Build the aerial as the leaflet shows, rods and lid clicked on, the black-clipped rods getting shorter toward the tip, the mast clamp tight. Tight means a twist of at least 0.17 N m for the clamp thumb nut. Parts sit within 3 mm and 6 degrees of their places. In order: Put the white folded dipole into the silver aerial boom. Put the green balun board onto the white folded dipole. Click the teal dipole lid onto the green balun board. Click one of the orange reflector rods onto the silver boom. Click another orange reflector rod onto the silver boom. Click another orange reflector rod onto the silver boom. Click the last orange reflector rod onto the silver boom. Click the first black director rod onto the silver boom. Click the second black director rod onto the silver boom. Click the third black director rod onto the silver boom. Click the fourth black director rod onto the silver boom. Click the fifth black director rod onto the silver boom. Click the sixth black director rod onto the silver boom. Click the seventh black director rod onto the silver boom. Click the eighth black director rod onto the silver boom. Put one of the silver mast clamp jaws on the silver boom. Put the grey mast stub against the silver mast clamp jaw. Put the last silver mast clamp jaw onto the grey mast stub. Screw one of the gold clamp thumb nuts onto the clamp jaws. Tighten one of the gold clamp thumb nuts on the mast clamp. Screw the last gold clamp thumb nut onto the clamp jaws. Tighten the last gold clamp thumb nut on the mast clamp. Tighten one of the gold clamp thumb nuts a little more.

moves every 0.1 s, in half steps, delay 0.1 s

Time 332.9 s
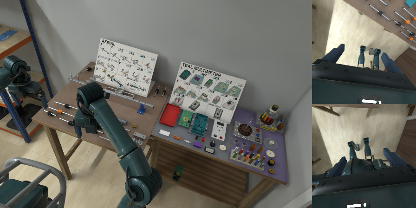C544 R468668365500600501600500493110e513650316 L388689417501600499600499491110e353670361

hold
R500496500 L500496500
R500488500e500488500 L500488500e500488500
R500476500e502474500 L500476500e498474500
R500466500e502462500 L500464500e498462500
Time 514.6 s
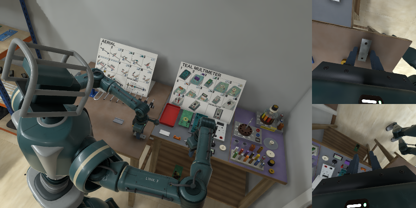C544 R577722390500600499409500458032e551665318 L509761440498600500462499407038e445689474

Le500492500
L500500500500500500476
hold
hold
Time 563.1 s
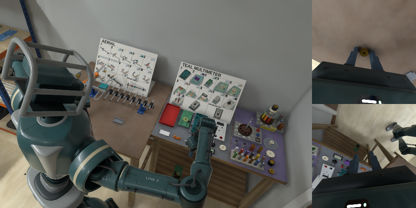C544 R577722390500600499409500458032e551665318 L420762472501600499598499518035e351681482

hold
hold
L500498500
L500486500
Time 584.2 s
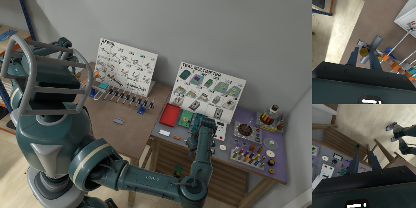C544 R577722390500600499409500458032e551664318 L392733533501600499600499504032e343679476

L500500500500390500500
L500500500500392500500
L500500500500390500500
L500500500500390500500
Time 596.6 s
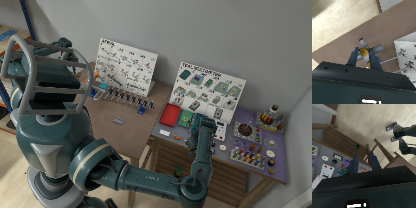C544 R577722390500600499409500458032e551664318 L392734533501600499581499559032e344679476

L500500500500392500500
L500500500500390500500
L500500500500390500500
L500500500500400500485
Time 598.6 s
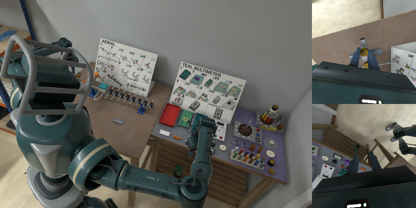C544 R576722390500600499409500458032e551664318 L392734533501600500579499561022e344679476

L500500500500604500500
L502500500500604500500
L502500502500604500500
L502500502500604500500
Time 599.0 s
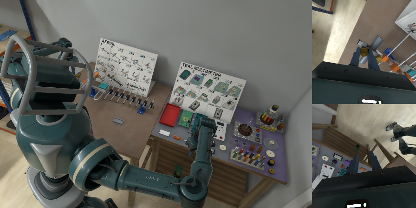C544 R576722390500600499409500458032e551664318 L391734533500600499599499487022e343679476

L502500502500598500500
L502500500500576500500
L502500498500552500500
L500500498500538500500
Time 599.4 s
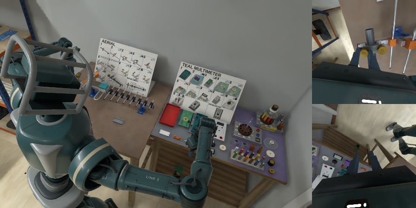C544 R577722390500600499409500458032e551664318 L391734534500600499569499428023e344679477

L500500500500496500500
hold
hold
hold
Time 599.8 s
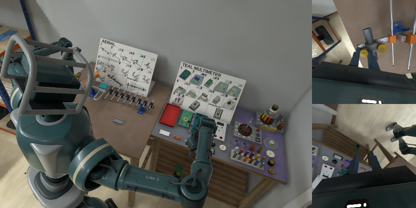C544 R577722390500600499409499458032e551664318 L391734534499600499564500423023e344679477

hold
L500500500500526500500
L500500500500554500500
L500500500500566500500
L500500500500568500500
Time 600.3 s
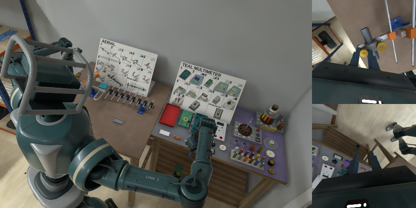C544 R577722390500600499409500458032e551664318 L391734534499600499549499413023e344679476

L500500500500566500500
L500500500500564500500
L500500500500568502500
L500500500500564502500
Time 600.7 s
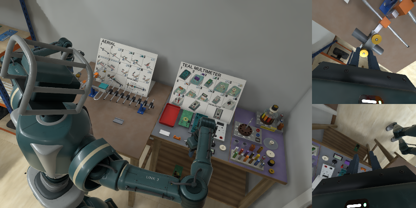C544 R577722390500600499409500458032e551664318 L391734534499600499502499400023e344680476

L500498500500554500500
L498498500500544500500
L498500500500540500500
L500500502500538500500
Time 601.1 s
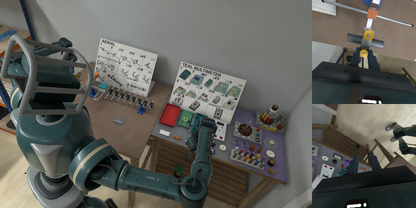C544 R577722390500600499409500458032e551664318 L391734534498600500462499407023e344680476

L500500500500538500500
L500500500500538500500
L500500502500538500500
L502500502500538500500
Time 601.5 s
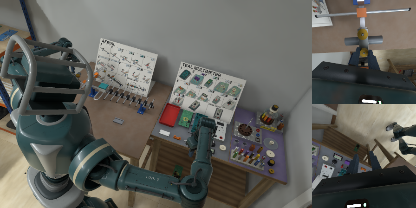C544 R577722390500600499409500458032e551664318 L391734535498600500438499422023e344680476

L502500502500538500500
L500500502500538500514
L500500502500536500511
L500500500500534500500
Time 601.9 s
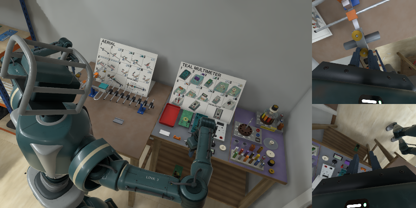C544 R577722390500600499409500458032e551664318 L391734535498600500419499442028e344680477

L500500500500528500500
L500500500
L502500500500468498500
L502500500502422498500
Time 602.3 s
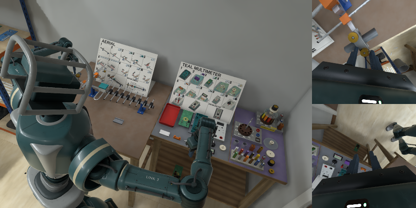C544 R577722390500600499409500458032e551664318 L391734535498600501409498458034e344680477

L500500500502400500500
L498500500500396500500
L498500498498396500500
L500500498500398500500
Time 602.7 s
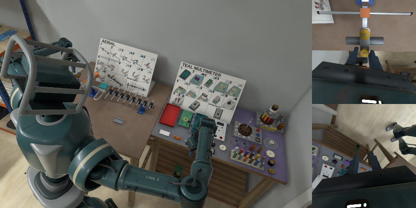C544 R577722390500600499409500458032e551664318 L391734535499600500455500411034e344680476

L502500500500396500500
L500500500500396500500
L500502500500396500500
L498500500500396500500
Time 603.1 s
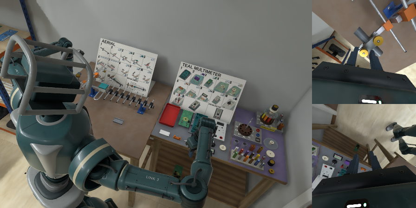C544 R577722390500600499409500458032e551664318 L391734534499600499531499405034e344680476

L500500500500396500500
L500500500500396500500
L500500500500398500500
L500500500500396500500
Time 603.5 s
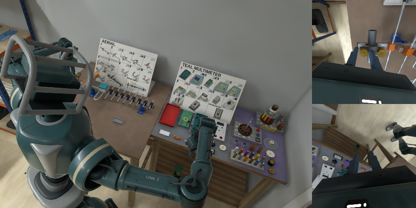C544 R577722390500600499409500458032e551664318 L391734533500600499589500454034e344680477

L500502500502396500500
L498502500502396500500
L500500500500398498500
L500498500500396498500
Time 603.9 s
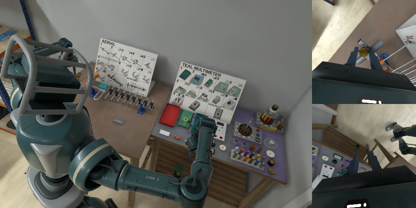C544 R577722390500600499409500458032e551664318 L392734533500600500596500529034e344680476

L500498500500396500500
L500498500500404500500e498492500
L502500500500440500500
hold
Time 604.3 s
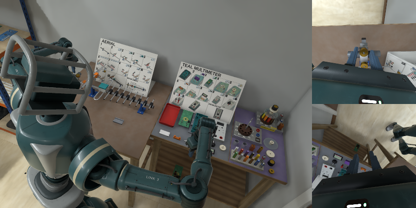C544 R577722390500600499409500458032e551663318 L392734534501600500550499587034e344680476

hold
hold
L500488500
L500476500500498500500
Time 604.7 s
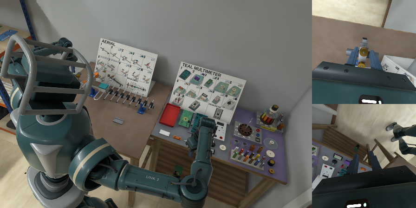C544 R577722390500600499409500458032e551663318 L393734534501600500541499591034e344680477

L502474498500490500500
L508480497500482500500
L517488494500476500500
L525494491500470500500
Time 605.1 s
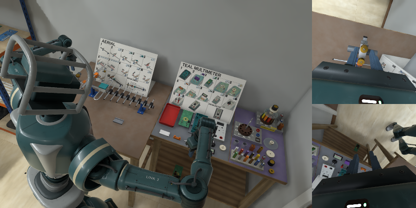C544 R577722390500600499409500458032e551663318 L393729534501600501534499594034e344679477

L527496491500466500500
L527498489500466500500
L527500489500468500500
L527504491500468500500
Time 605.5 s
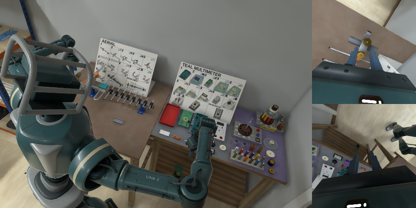C544 R577722390500600499409500458032e551663318 L399728532501600501511499599034e346682478

L523510492500470498500
L515516494500474498500
L508524495500486500500
L502528498
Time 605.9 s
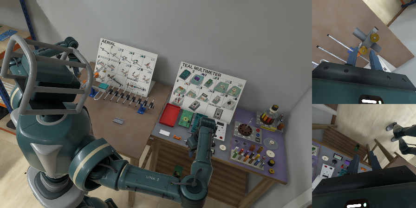C544 R577722390500600499409500458032e551663318 L404730530501600501488499599034e348684479

L500518500
L500506500
hold
L500500500500500500483
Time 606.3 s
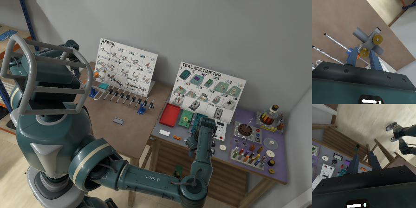C544 R577722390500600499409500458032e551663318 L404734530501600501487499599034e348684479

hold
hold
hold
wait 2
L500500498500546500500
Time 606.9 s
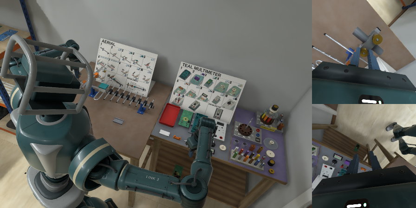C544 R577722390500600499409499458032e551663318 L404734530501600501486499599023e348684479

L500500498500592500500
L500500498500608500500
L500500498500610500500
L502500498500612500500
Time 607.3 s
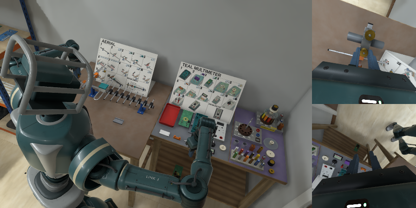C544 R577722390500600499409499458032e551663318 L404734530502600501538499592023e348684479

L502500498500614500500
L500500498500612500500
L500500498500610500500
L500500496500612500500
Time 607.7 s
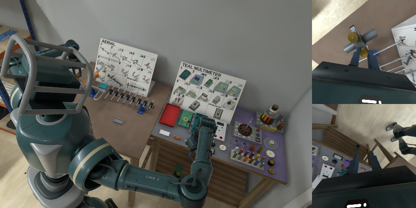C544 R577722390500600499409499458032e551663318 L404734529502600500594499534023e348684479

L500500496500612500500
L500500496500612502500
L500500496500612502500
L500500498500614502500
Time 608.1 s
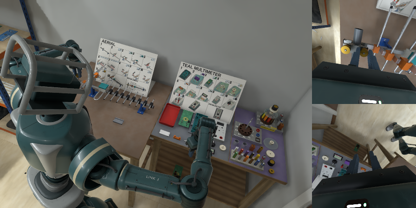C544 R577722390500600499409499458032e551663318 L403734529501600499589499454023e348684479

L500500498498614502500e500492502
L500500498500610502500
L500500498500612500500
L500500498500610500500
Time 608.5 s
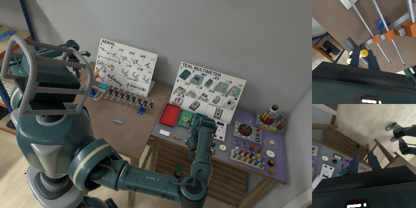C544 R577722390500600499409499458032e551664318 L402734530499600499525499403023e348683479

L500500498500608500500
L500500498500580500500
L500500500500552500500
L500500500500540500500
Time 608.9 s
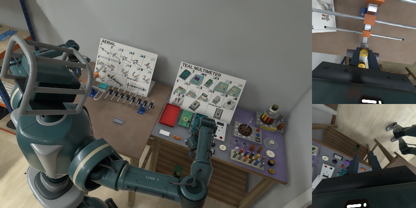C544 R577722390500600499409500458032e551664318 L402734530499600500454500411023e348683479

L500500500500538500500
L500500500500538500500
L500500500500500500500
hold
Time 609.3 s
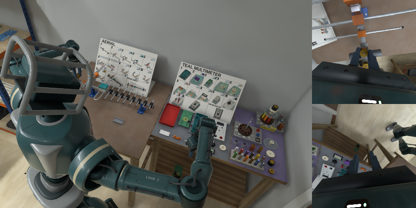C544 R577722390500600499409500458032e551664318 L403734531499600500431499428023e348683479

hold
hold
hold
L500500500500504500500
L500500500500532500500
